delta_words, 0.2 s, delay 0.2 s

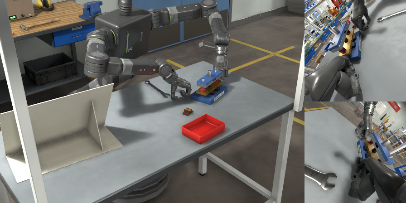R 104 905 1697, 0 100 0, 89 0 45, 16, tips 17 25 106, 17 69 107, 6 44 75, -10 40 66, -22 40 59. L 302 904 1876, 0 100 1, 16 -1 99, 15, tips 17 -26 106, 17 -69 108, 6 -43 75, -10 -40 66, -22 -39 59. Base. Camera 909, -2 47 88, 100 4 0

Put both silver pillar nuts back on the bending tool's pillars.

R down 9 tipaway 0 open 1t501500500i500499500m500501500r500500500l500500500 L left 1 down 8 away 1 tipaway 0 open 1t500500500i500500500m500500500r500500500l500500500 B500500500
